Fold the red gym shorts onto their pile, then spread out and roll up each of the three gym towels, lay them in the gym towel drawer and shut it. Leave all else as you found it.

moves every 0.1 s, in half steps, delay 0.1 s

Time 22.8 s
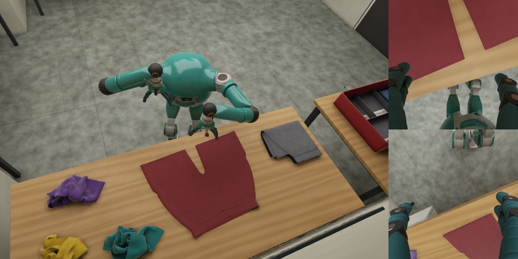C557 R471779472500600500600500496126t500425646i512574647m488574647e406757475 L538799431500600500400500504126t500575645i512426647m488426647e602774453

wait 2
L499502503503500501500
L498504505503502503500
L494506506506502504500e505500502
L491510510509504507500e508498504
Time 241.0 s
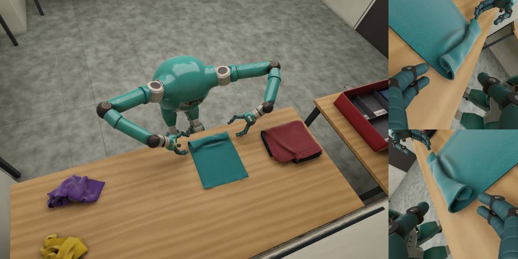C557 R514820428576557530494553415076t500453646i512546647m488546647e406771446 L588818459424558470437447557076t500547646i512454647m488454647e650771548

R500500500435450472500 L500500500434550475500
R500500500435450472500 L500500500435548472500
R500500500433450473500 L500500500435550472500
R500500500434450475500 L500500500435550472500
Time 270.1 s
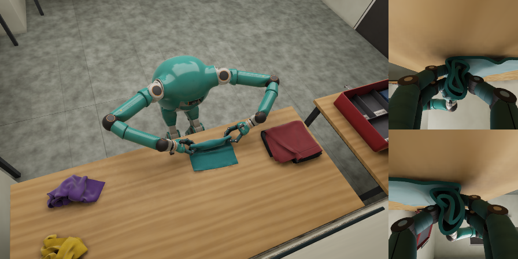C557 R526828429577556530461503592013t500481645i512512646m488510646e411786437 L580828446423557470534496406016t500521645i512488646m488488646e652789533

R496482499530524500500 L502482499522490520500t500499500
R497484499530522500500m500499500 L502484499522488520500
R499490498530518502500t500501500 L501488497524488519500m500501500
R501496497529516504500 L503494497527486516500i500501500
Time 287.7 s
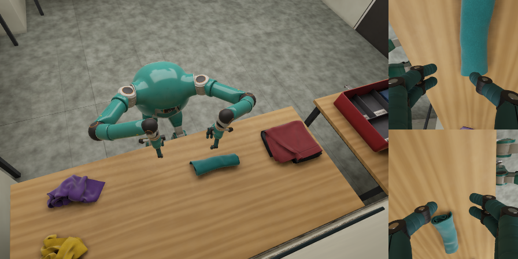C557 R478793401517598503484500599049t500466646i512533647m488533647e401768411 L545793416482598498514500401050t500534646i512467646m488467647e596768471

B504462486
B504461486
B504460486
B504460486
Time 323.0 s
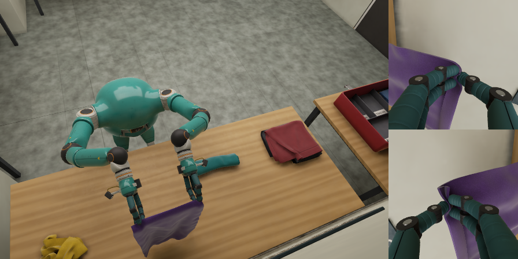C557 R471730298540533414499593536000t500485646i512501645m488500646e389751370 L521729319531533411524406474000t500514644i512500645m488498645e530752427

R493520515507500502500 L493520515
R495512510 L495512510503500501500
hold
L500500500
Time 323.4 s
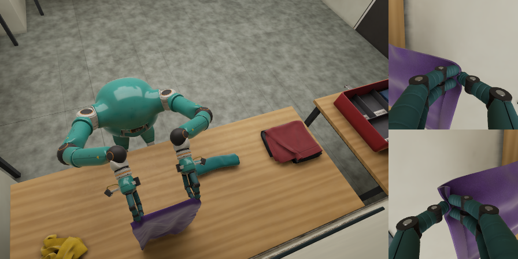C557 R469734302540537416498592539000t500486646i512501645m488500646e385752370 L520733322530536412525408471000t500514644i512500645m488498645e532752429

hold
hold
hold
B498500500
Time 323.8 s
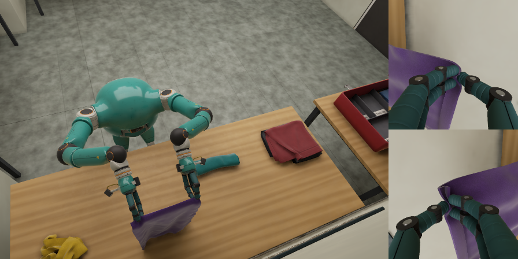C557 R469734302540537416498592540000t500486646i512501645m488500646e385752370 L520733322530537412526408470000t500514644i512500645m488498645e532752429

R500500500 B488500500
B472500500
B458500500
B452500499
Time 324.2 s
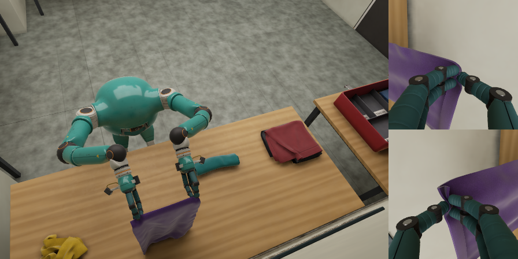C557 R468735305539538416498592540000t500486646i512501645m488500646e383752375 L519735326530537412526408470000t500514644i512500645m488498645e530752434

B455500499
B466500500
B482500500
hold
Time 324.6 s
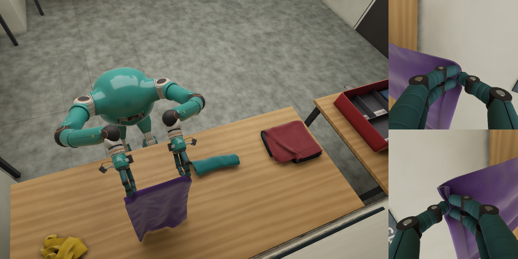C557 R460733325539537416498592539000t500486646i512501645m488500646e376752392 L510733346530536412526408471000t500514644i512500645m488498645e523752452

hold
hold
hold
hold
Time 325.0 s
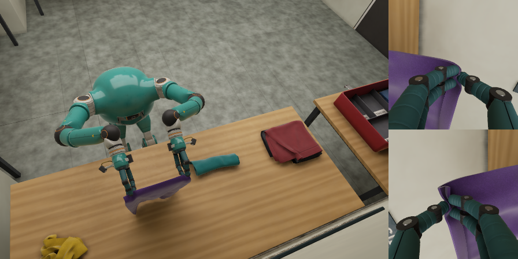C557 R460734324539537416498592540000t500486646i512501645m488500646e376752393 L511734345530537412526408470000t500514644i512500645m488498645e523752452

hold
hold
hold
hold
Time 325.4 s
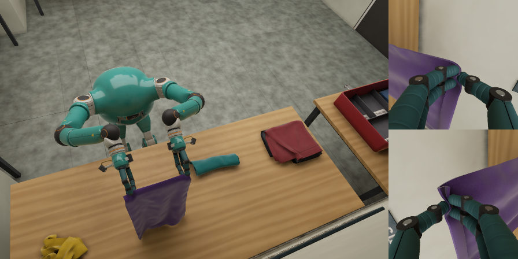C557 R460734325539537416498592540000t500486646i512501645m488500646e376752393 L510733345530537412526408470000t500514644i512500645m488498645e523752452

hold
hold
hold
hold
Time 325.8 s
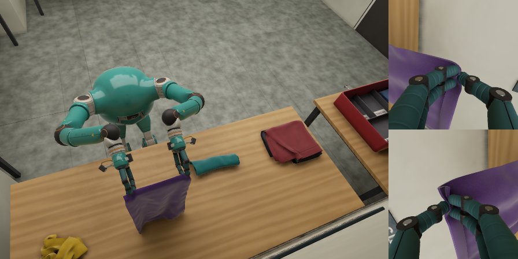C557 R460734325539537416498592540000t500486646i512501645m488500646e376752393 L510733346530537412526408470000t500514644i512500645m488498645e523752452

hold
hold
hold
hold
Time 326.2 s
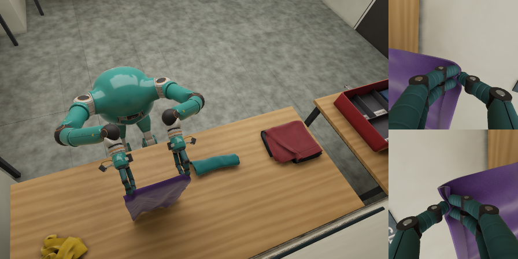C557 R460734325539537416498592540000t500486646i512501645m488500646e376752393 L510733346530537412526408470000t500514644i512500645m488498645e523752452

hold
hold
hold
hold
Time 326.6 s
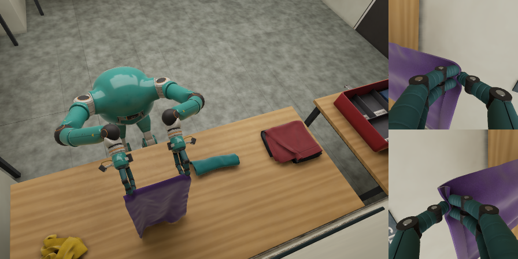C557 R460734325539537416498592540000t500486646i512501645m488500646e376752393 L510733346530537412526408470000t500514644i512500645m488498645e523752452

hold
hold
hold
hold
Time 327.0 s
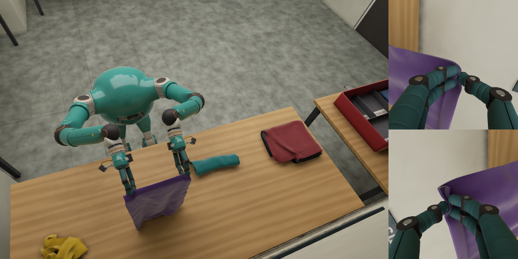C557 R460734325539537416498592540000t500486646i512501645m488500646e376752393 L510733346530537412526408470000t500514644i512500645m488498645e523752452

hold
hold
hold
hold
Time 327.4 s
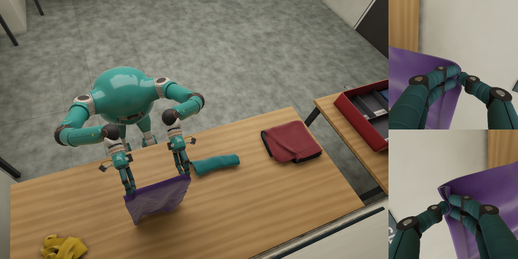C557 R460734325539537416498592540000t500486646i512501645m488500646e376752393 L510733346530537412526408470000t500514644i512500645m488498645e523752452

hold
hold
hold
hold
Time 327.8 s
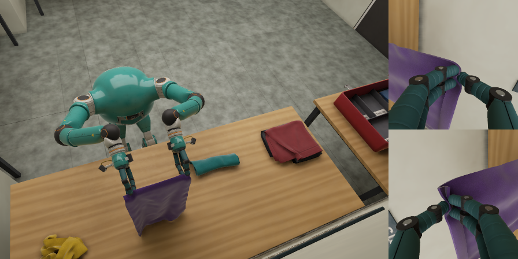C557 R460734325539537416498592540000t500486646i512501645m488500646e376752393 L510733346530537412526408470000t500514644i512500645m488498645e523752452

hold
hold
hold
hold
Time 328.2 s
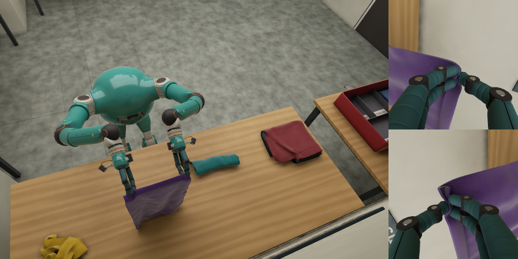C557 R460734325539537416498592540000t500486646i512501645m488500646e376752393 L510733346530537412526408470000t500514644i512500645m488498645e523752452

hold
hold
hold
hold
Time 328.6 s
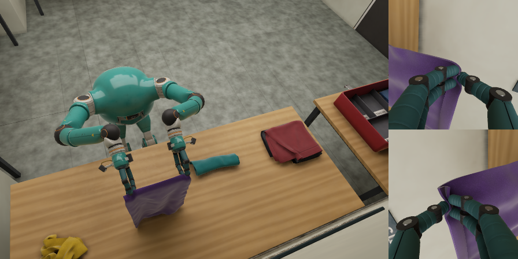C557 R460734325539537416498592540000t500486646i512501645m488500646e376752393 L510733346530537412526408470000t500514644i512500645m488498645e523752452

hold
hold
hold
hold
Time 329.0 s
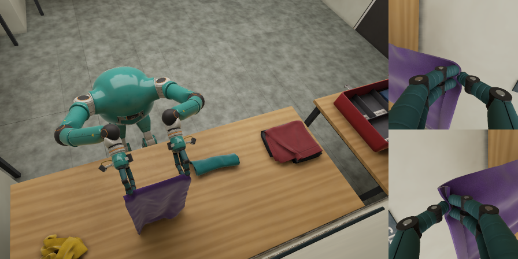C557 R460734325539537416498592540000t500486646i512501645m488500646e376752393 L510733346530537412526408470000t500514644i512500645m488498645e523752452

hold
hold
hold
hold
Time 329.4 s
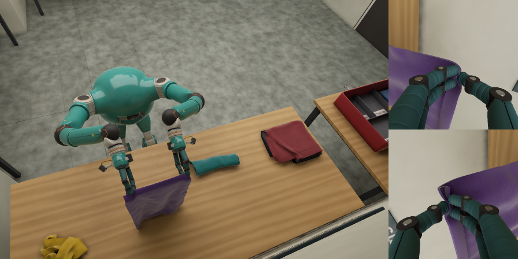C557 R460734325539537416498592540000t500486646i512501645m488500646e376752393 L510733346530537412526408470000t500514644i512500645m488498645e523752452

hold
hold
hold
hold
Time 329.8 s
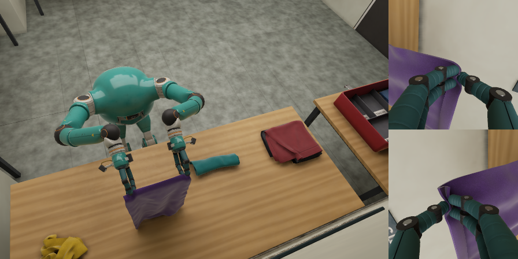C557 R460734325539537416498592540000t500486646i512501645m488500646e376752393 L510733346530537412526408470000t500514644i512500645m488498645e523752452

hold
hold
hold
hold
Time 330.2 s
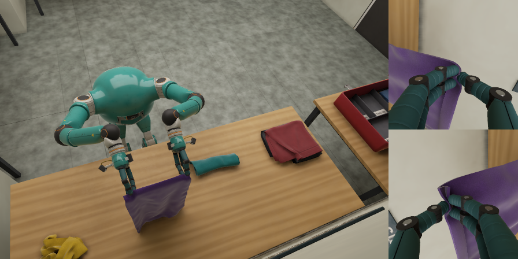C557 R460734325539537416498592540000t500486646i512501645m488500646e376752393 L510733346530537412526408470000t500514644i512500645m488498645e523752452

hold
hold
hold
hold
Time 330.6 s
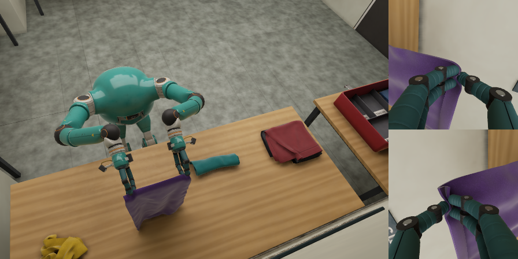C557 R460734325539537416498592540000t500486646i512501645m488500646e376752393 L510733346530537412526408470000t500514644i512500645m488498645e523752452

hold
hold
hold
hold
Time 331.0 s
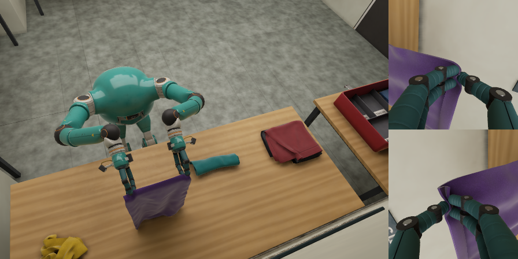C557 R460734325539537416498592540000t500486646i512501645m488500646e376752393 L510733346530537412526408470000t500514644i512500645m488498645e523752452

hold
hold
hold
hold
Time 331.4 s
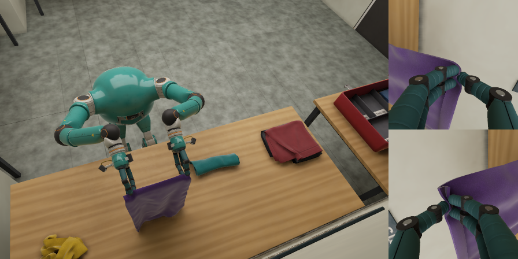C557 R460734325539537416498592540000t500486646i512501645m488500646e376752393 L510733346530537412526408470000t500514644i512500645m488498645e523752452

hold
hold
hold
hold
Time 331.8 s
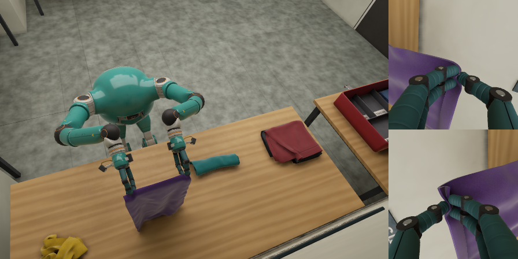C557 R460734325539537416498592540000t500486646i512501645m488500646e376752393 L510733346530537412526408470000t500514644i512500645m488498645e523752452

hold
hold
hold
hold
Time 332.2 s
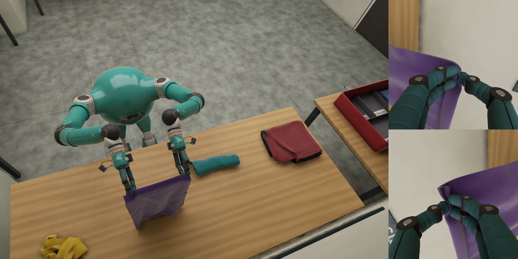C557 R460734325539537416498592540000t500486646i512501645m488500646e376752393 L510733346530537412526408470000t500514644i512500645m488498645e523752452

hold
hold
hold
hold
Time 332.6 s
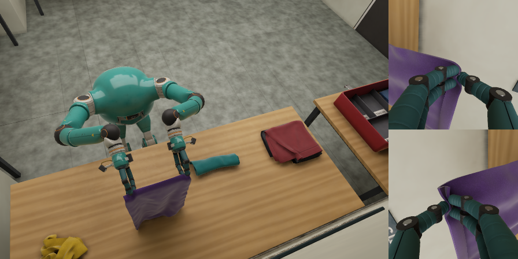C557 R460734325539537416498592540000t500486646i512501645m488500646e376752393 L510733346530537412526408470000t500514644i512500645m488498645e523752452

hold
hold
hold
hold
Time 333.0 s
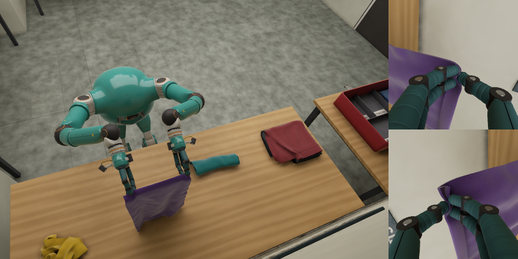C557 R460734325539537416498592540000t500486646i512501645m488500646e376752393 L510733346530537412526408470000t500514644i512500645m488498645e523752452

hold
R499502503 L499502503
R493512517505500502500 L492512518505500502500
R486524533508498504500 L485524535508502504500
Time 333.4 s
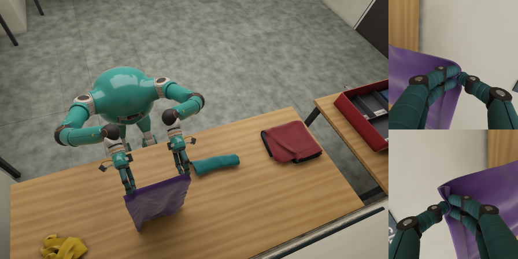C557 R460734325539537416498592540000t500486646i512501645m488500646e375752393 L510734346530537412526408470000t500514644i512500645m488498645e523752453

R483528540510498503500 L483528540510502503500
R483530540510498505500t500516493i500492496m500489495 L481528541510502505500t500488495i500508496m500509496
R483530540510498505500t500518491i500490495m500487493 L480530539510502505500t500485493i500510495m500512494
R483532540510498505500t500521490i500488494m500484492 L483530540510502505500t500488495i500508496m500509496
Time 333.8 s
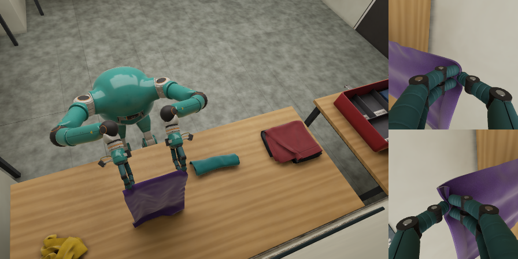C557 R456740333539544419495589545000t500486646i512501645m488500646e370753392 L507739354528543414528411464000t500514644i512500645m488498645e527753456

R484534538510498505500t500520490m500485492 L482534538512502504500t500489495
R485536535512498504500t500521490 L483536536512500504500t500486494i500509495m500510495
R485538535512498504500t500520490 L487540534510500505500t500487495i500508496
R486538537510498505500t500517492i500491496m500488494 L487540534510502505500t500489496i500507497m500508496
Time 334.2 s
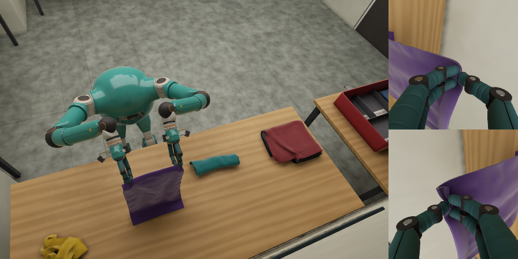C557 R453748342539551423492585552000t500486646i512501645m488500646e365755392 L503747362526551418530415457000t500514644i512500645m488498646e531755459

R487538534510498505500t500514494i500493497m500490495 L487540534512502504500
R487540534512498504500 L485538535512502504500m500509496
R484540533512500504500 L486540537510502505500i500508496e514504514
R485538535510498505500e482502502 L486540537510502505500e517504517
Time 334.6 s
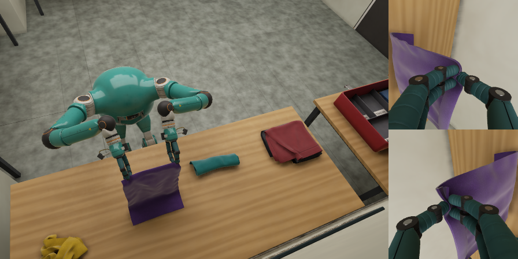C557 R450756350538558428488580558000t500486646i512501645m488500646e360757391 L500756370523557421532419450000t500514644i512500645m488498646e534757461

R486540537510498505500 L486540537512502504500
R486538537512498504500 L485538535513502506500t500489495
R485540535512498504500 L485538535511502507500
R485538535510498505500 L487538534510500505500
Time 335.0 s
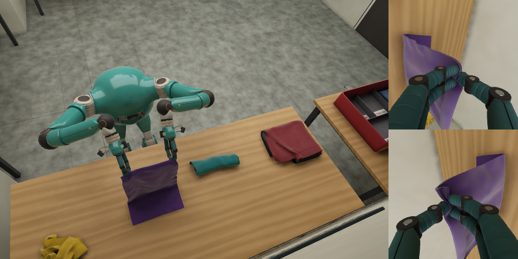C557 R446765358537564433485575564000t500486646i512501645m488500646e356758391 L496764378519564426534425444000t500514644i512500645m488498646e538759464

R486538537510500505500 L487540534512500504500
R488538536512498504500 L485540535512502504500
R487542534513498506500 L487540534512502504500
R484542533513498508500 L487542534513502506500
